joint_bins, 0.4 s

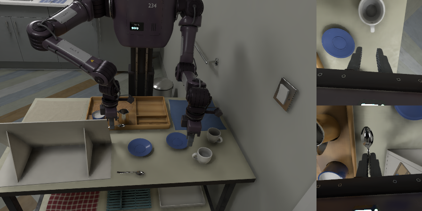R joints 74 39 -101 103 -72 -17 55, 408 -144 65, 0 0 -100, 99 14 0, 4. L joints 24 -3 -3 83 -5 -107 -89, 562 178 122, 0 0 -100, 99 -13 0, 30. Torso joints 831. Base. Camera 1207 -46 758, -81 11 -58, 8 99 7

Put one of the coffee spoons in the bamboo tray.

150 121 113 136 130 141 111 10 128 128 128 128 128 128 128 69 128 128 128 128
